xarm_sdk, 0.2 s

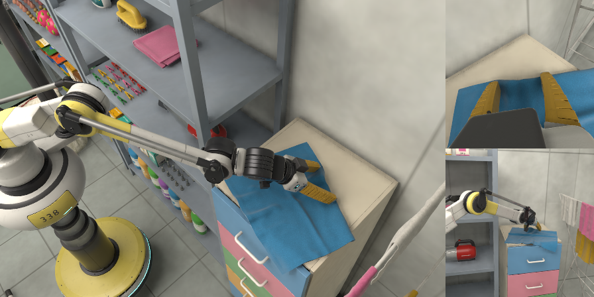R 738 630 1041, 35 67 -66, 88 -47 0, 89. Camera 1016 84 1927, -51 37 -78, 67 74 -8
arm.set_servo_cartesian([738.2, 630.0, 1041.2, 180.0, -48.9, 62.1])
arm.set_gripper_position(684)

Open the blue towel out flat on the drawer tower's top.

arm.set_servo_cartesian([738.2, 630.1, 1035.2, 180.0, -48.8, 62.1])
arm.set_gripper_position(680)
